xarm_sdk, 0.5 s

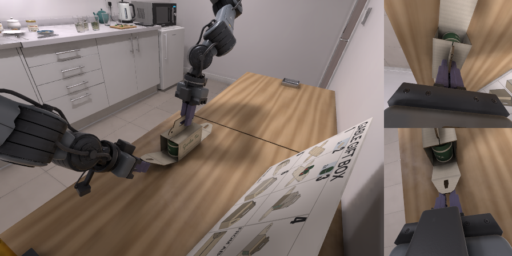R 255 -175 50, 8 69 -72, 99 -12 0, 12. L 277 26 101, -2 -26 -97, 99 -11 1, 8. Base. Camera 552 -460 451, -38 74 -56, 87 49 6
right.set_servo_cartesian([254.7, -174.7, 49.6, 179.9, -43.7, 83.4])
right.set_gripper_position(110)
left.set_servo_cartesian([277.0, 26.2, 100.7, 179.6, 15.1, 83.4])
left.set_gripper_position(70)
base.move(0.0, 0.0, 0.0)

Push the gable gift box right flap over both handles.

right.set_servo_cartesian([255.8, -155.9, 73.4, 179.9, -45.1, 83.4])
left.set_servo_cartesian([274.8, 26.4, 96.6, 179.8, 15.1, 83.3])
left.set_gripper_position(44)
